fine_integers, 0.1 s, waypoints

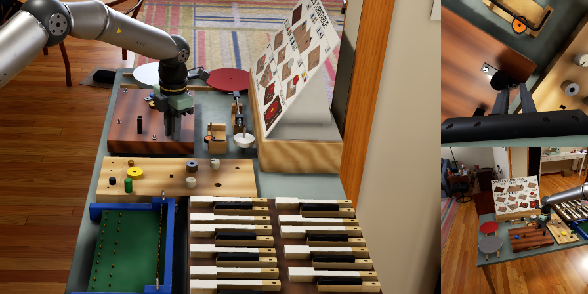R 513 483 826, 0 0 -100, 59 -81 0, 18. Base. Camera 544 -995 1673, 5 86 -51, 100 -3 5
51256,48313,82630,29873,9706,-38,1842,0,0,0

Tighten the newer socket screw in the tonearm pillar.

51449,48106,82630,26560,16758,-35,1302,-1,-33,0
